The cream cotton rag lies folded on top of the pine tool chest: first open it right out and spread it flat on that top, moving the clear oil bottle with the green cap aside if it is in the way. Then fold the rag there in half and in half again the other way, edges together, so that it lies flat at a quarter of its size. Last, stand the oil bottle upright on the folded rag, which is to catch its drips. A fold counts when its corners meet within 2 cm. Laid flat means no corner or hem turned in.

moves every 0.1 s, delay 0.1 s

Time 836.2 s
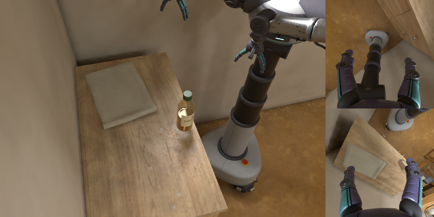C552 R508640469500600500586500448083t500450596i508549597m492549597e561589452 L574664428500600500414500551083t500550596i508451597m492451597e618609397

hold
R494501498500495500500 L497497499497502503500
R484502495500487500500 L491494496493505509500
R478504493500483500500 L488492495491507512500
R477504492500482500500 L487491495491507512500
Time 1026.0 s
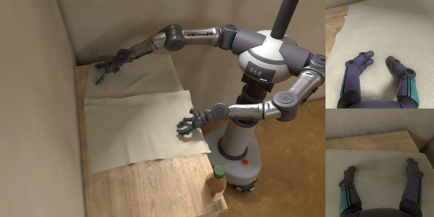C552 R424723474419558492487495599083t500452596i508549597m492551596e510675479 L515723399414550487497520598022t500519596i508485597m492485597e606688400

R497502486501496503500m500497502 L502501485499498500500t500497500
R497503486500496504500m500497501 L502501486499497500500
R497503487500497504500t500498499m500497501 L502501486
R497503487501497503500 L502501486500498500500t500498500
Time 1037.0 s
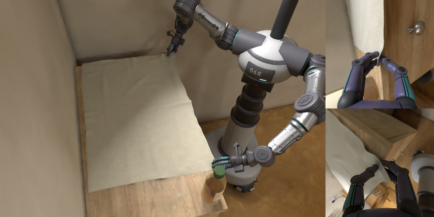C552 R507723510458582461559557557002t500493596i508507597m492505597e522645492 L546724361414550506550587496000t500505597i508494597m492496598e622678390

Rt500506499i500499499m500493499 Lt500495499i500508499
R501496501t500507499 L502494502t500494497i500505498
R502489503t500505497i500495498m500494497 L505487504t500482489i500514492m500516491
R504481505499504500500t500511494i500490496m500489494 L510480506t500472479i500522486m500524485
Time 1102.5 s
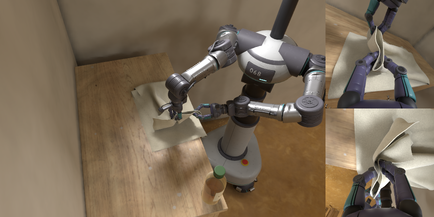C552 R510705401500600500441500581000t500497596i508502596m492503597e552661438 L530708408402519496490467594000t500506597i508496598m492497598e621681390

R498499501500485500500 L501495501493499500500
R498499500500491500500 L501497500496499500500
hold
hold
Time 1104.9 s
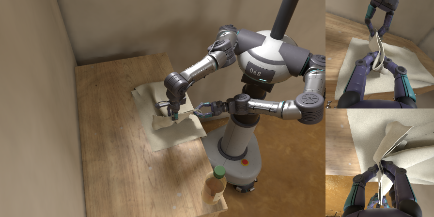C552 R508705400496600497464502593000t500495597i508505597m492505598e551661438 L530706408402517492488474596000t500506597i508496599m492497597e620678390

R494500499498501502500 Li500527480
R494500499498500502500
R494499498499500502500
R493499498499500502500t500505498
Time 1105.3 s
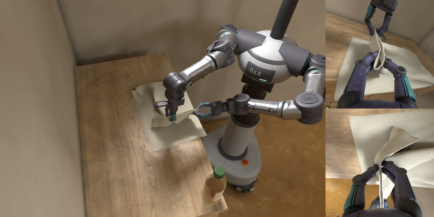C552 R506705400494600494465503594000t500494597i508505597m492506598e550662439 L530706408402517492488474596000t500505597i508496599m492497597e620678391

R493500498498500502500
R494500499498500502500
R494500499499500502500
R494500498499500502500
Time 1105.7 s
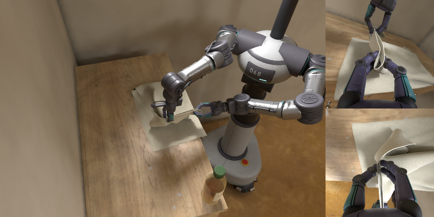C552 R503705399491599492466504594000t500494597i508505597m492505598e549662439 L530706408402518492488474596000t500505597i508496599m492497597e620678391

R493499498499500502500
R494499498499500502500
R494500499498500502500
R495500499
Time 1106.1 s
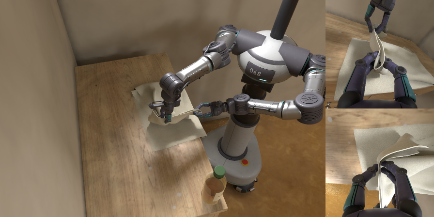C552 R501705398489599491466505594000t500494597i508506597m492506598e547664439 L530706408402517492488474596000t500505597i508495599m492497597e620678391

hold
hold
hold
hold
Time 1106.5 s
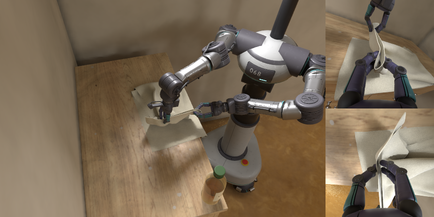C552 R500705398488599490466505594000t500494597i508506597m492505598e546664439 L530706408402518492488474596000t500505597i508495599m492497597e620678391

hold
hold
hold
hold
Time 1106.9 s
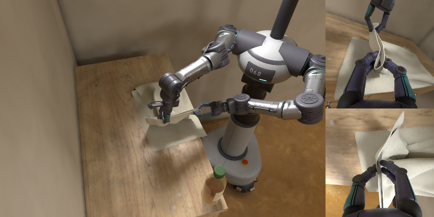C552 R500705398488599490466505594000t500494597i508506597m492505598e546664439 L530706408402517492488474596000t500505597i508495599m492497597e620678391

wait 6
R499500500
R497500500499500501500
R495500499499500502500
R494499498499500502500
R494499499498500502500
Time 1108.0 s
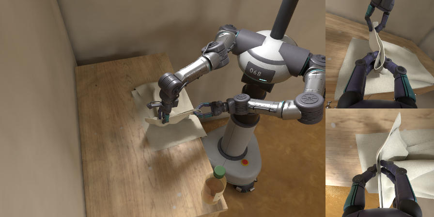C552 R499705397487598489466506594000t500494597i508505597m492505598e546664439 L530706408402517492488474596000t500505597i508495599m492497597e620678391

R494500499498500503500
R494500498
R493499498499500502500
R493500499498500502500
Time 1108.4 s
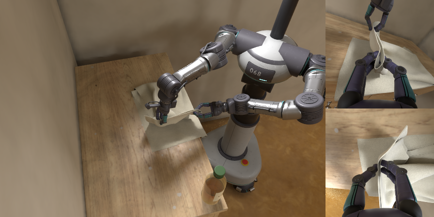C552 R496705396484598487465507594001t500494597i508506597m492506598e544665440 L530706408402517492488474596000t500505597i508495599m492497597e620678391

R494500499498500502500
R494500499498500503500
R494500499
R494499499499500502500
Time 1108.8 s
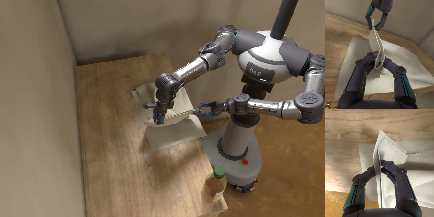C552 R494705396481597484465508593000t500494597i508505597m492505598e543665440 L530706408402517492488474596000t500505597i508495599m492497597e620678391

R493500499498500502500
R495500499
hold
R499500500500500501500
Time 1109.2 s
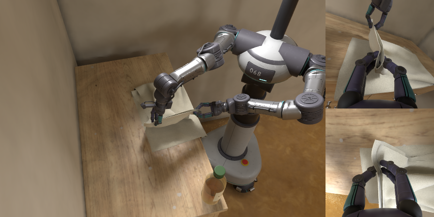C552 R492705395479596482465509593000t500494597i508506597m492505598e542666440 L530706408402518492488474596000t500505597i508495599m492497597e620678391

hold
hold
R500499501t500508497i500494498m500494498 L500498502
R501497502500500502500t500516491i500487494m500487494 L500496503
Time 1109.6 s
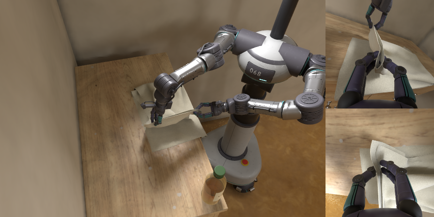C552 R492705395478596483465509593000t500495597i508505597m492505598e542666440 L530706408402518493488474596000t500505597i508495599m492497597e620678391

R500491505t500525482i500480488m500479487 L499491506499502501500
R497485510500500502500t500529475i500476484m500476483 L497485510499503502500
R493476518500500502500t500528476 L494476519500503502500
R490469526500500503500 L491469527500503502500
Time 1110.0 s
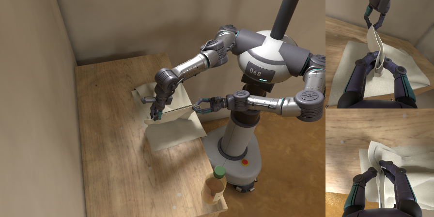C552 R491700398476595483465508593000t500496596i508504597m492503597e545663440 L529701411401516495491475596000t500505597i508495599m492497597e619676391

R489464532 L490464532500503503500
R488461534500500502500 L490461534500503503500
R488461534500500503500 L489461535500503502500
R488462534501500503500 L489463534500503502500
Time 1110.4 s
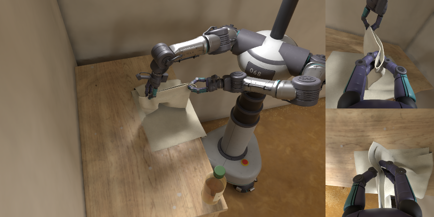C552 R486684412472594482465507593000t500496596i508504597m492503597e547653445 L524685425401512499496475597000t500505597i508495599m492497597e613665398

R489466531501500502500 L490467531500503503500
R490472526500500502500 L492472526500503503500
R493480519501500503500 L495479519500503502500
R496488512501501503500 L497487512500503502500
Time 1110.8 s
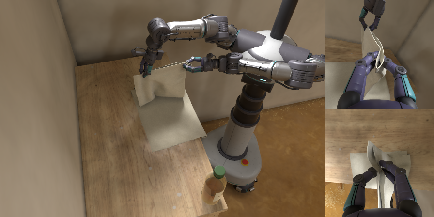C552 R482670425469593483465505593000t500496596i508504597m492503597e545645452 L520672437400509504501475597000t500505597i508495599m492497597e609656407

R498494505 L499494506500502502500
hold
L501499501
hold
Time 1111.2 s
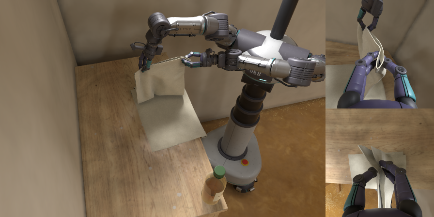C552 R481668427467593484465504594000t500496596i508504597m492503597e545644453 L519670440400507506504474597000t500505597i508495599m492498597e608654409

hold
R499500500
hold
R499494503500500501500 L499493503500501501500
R498487507500500502500 L497486507500501502500
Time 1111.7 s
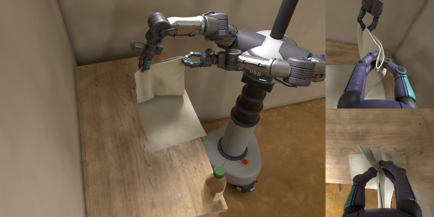C552 R481668427467593484465504594000t500496596i508504597m492503597e545644453 L519669440400507506504474597000t500505597i508495599m492498597e608654409

R497482511499500503500m500477485 L497482510
R496480512499500503500 L497480512
R496481510499500503500 L497481511
R497485508498500503500 L497484508
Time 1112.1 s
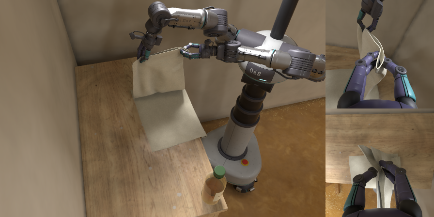C552 R480660431463591483465503594000t500496596i508504596m492503597e544642456 L517661444400505507505475597000t500505597i508495599m492497597e607650414

R499491504 L499490504
R500496501500500501500
hold
hold
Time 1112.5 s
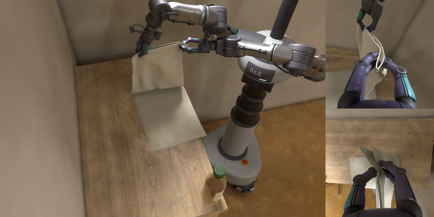C552 R479657433461590482465504594000t500496596i508504596m492503597e544641458 L516658446400505507505474597000t500505597i508495599m492497597e607648417

hold
hold
R502506496500500499500 L503505496500499499500
R504513490500500498500 L505512491500498498500
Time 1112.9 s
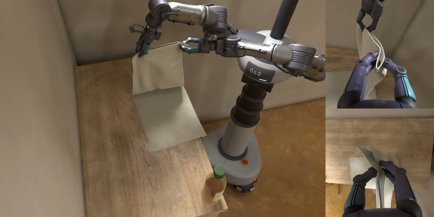C552 R479657433461590482465504594000t500496596i508504596m492503597e544641458 L516658445400506506505474597000t500505597i508495599m492497597e607648417

R507521483500500498500 L507521483504497498500
R509529477499500498500 L509529477507496497500
R510535472 L511534472508496497500
R511537470500499499500 L512537470509496497500
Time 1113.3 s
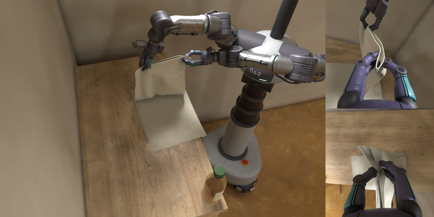C552 R482668424464591481465505594000t500496596i508504596m492503597e547643453 L520669437400509502499468595000t500505597i508495599m492497597e609652410

R512539468500499498500 L512539468509496497500
R512540467499500498500 L512540467509496498500
R512541467499500498500 L512541467509496498500
R512541467 L512541468509496497500
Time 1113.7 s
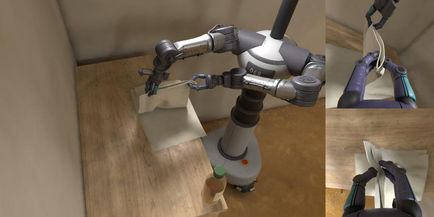C552 R488686410466592481465507593000t500496596i508504596m492503597e551651445 L525687422401513497492455589000t500505597i508495599m492498597e613665398

R511539469500500498500 L512539470509495497500
R510536472500500498500 L511536472509495498500
R509533475 L509533475509495498500
R508529479499500498500 L508529479509495498500
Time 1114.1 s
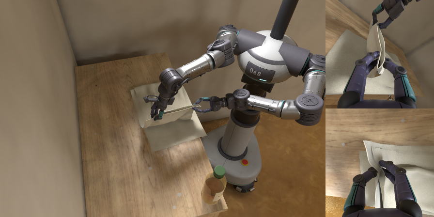C552 R492703396468593481465508593000t500496596i508504596m492503597e550661439 L530704409402518493484443581000t500505597i508496599m492498597e620680390

R506521485 L506522484509495498500
R503514490500499499500 L504514490509495498500t500470475
R502507495500499499500 L502507495
R501502498 L501502498
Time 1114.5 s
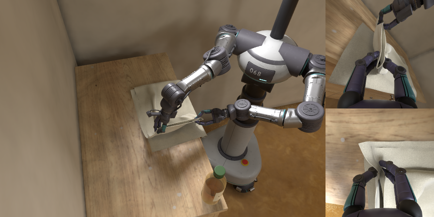C552 R495712390471593480464509593000t500497596i508504596m492503597e548669437 L532713403403522488476434571000t500505597i508496599m492498597e623688389

R500500500
Lm500524483
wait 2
R503505498501501502500 L502504499505498500500
R506510496502501504500 L505509496510495500500
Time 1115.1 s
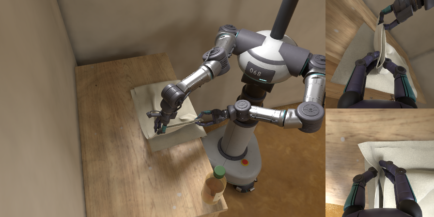C552 R495712390471594480464509593000t500497596i508504597m492503597e547670437 L532713402403522488476434571000t500505597i508496599m492498597e624689389

R507511495502501505500 L506510494512494500500
R507511496501501505500 L506509494513495500500
R506509496502500505500 L505507496512496501500
R504506497502500504500 L504505498509497501500
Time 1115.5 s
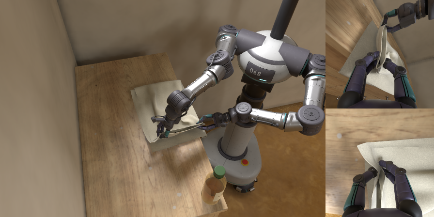C552 R497717388464592482465504594000t500497596i508504596m492503597e551672435 L534717400404524485471423557000t500504597i508496599m492498597e626693388

R502503499501501502500 L502503499505499501500
hold
L500499500
hold
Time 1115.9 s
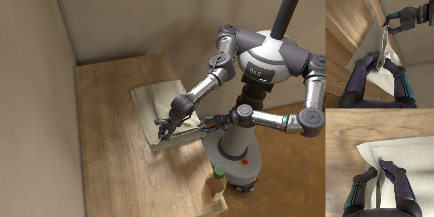C552 R498718387461591485466501594000t500497596i508504596m492503597e553674434 L535719400404524485471418549000t500504597i508496598m492498597e627696388

L500500500
hold
Rt500527477 Li500527481
Rt500521484i500484490m500483490 L500499500t500476482i500521486m500518488
Rt500502496i500500498m500500498 L500498500t500494494i500504495m500502497
Rt500484500i500515500m500516500 L500497501t500511499i500489498m500487500
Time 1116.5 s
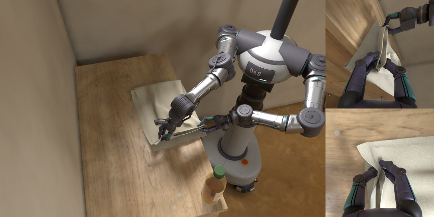C552 R498718387461591485466501594000t500496596i508504597m492503597e553674434 L535718399404524485471418549000t500504597i508496599m492498597e627695388

Rt500481500i500519500m500519500 L501497501t500515500i500486499m500484500
Rt500481501i500518501m500519500 Lt500515501i500485500m500485500
Rt500491500i500509500m500509500 Lt500508500i500492500m500492500
R500498499t500497500i500503500 L503499501t500502500i500497500m500498500
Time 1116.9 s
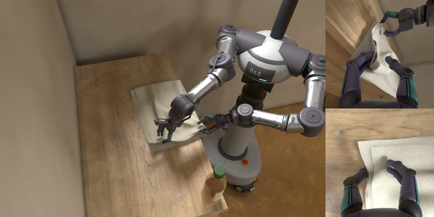C552 R498718387461591485466501594029t500479596i508520597m492519597e553674434 L535718399404524485471418549021t500517596i508484597m492484597e627695388

R501497498 L507498501
R501493497 L513496502
R501487496t500501500 L520495503
R501481497 L527493502
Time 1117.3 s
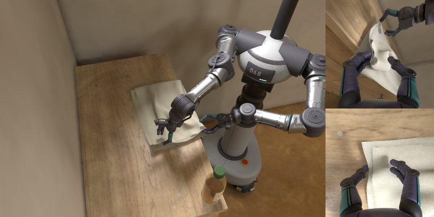C552 R498717386461591485466501594035t500476596i508523597m492523597e552674434 L538717400404524485471418549026t500519596i508481597m492482597e630694387

R500476499 L532491499
R495474501 L531489493
R489477504 L527487488
R490485504 L517490491
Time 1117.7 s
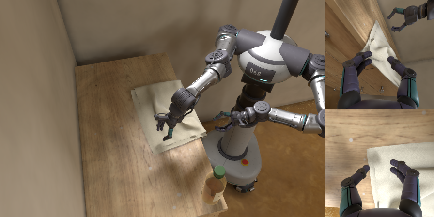C552 R498707385461591485466501594034t500477596i508523597m492523597e548671436 L551713399404524485471418549026t500519596i508481597m492482597e642691384

hold
L501500500
hold
hold
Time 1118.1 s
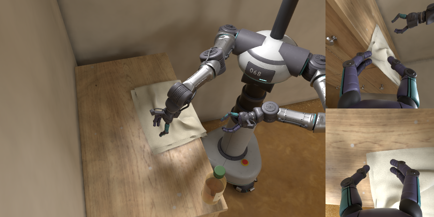C552 R495703386461591485466501594034t500477596i508523597m492523597e544671438 L556711397404524485471418549026t500519596i508481597m492482597e648689384

hold
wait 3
R496504502501496500500t500497500i500503500m500503500
R491509505501492501500t500493500i500506500m500506500
R489511506500491501500t500490500i500509500m500509500 L499500500
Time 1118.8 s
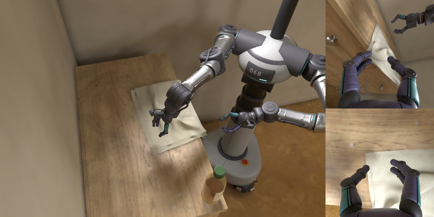C552 R494705387461591484462500592037t500476596i508524597m492524597e544671438 L556711397404524485471418549026t500519596i508481597m492482597e648689384

R490511506500491500500t500489500i500511500m500511500
R489511506501491500500t500489500i500511500m500511500
R489511506501491501500i500508500m500508500
R490511506500491501500
